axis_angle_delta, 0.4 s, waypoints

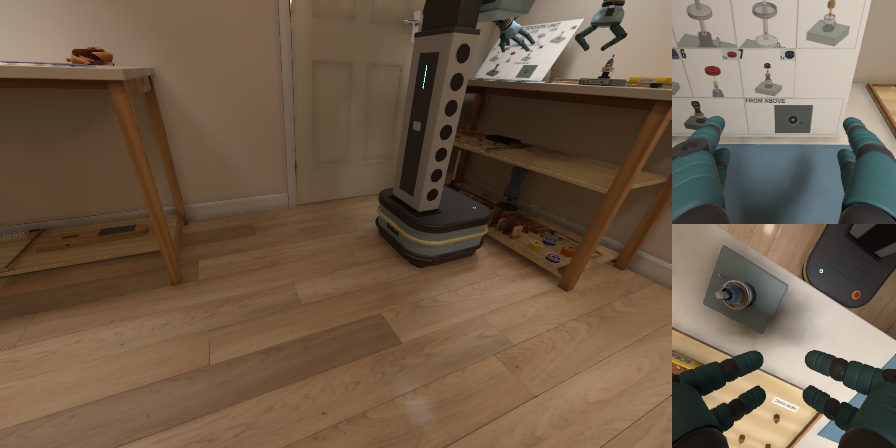R 402 -201 862, -1 0 -100, -51 86 0, 33, tips 19 -24 110, 19 25 109, -19 25 109, -19 -25 109. L 530 222 911, 82 1 -57, 0 -100 0, 112, tips 19 66 131, 19 -66 131, -19 -66 131, -19 66 131. Base. Camera -903 -949 775, 35 81 -48, 93 -38 3

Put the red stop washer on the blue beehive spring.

right position: 2.9 12.5 -5.2; rotation: 0.37 -0.67 -0.64 0.8; gripper: 3.3; thumb: 0.0 0.0 0.0; index: 0.0 0.0 0.0; middle: 0.0 0.0 0.0; ring: 0.0 0.0 0.0
left position: 0.0 0.0 0.0
base: 0.0 0.0 0.0
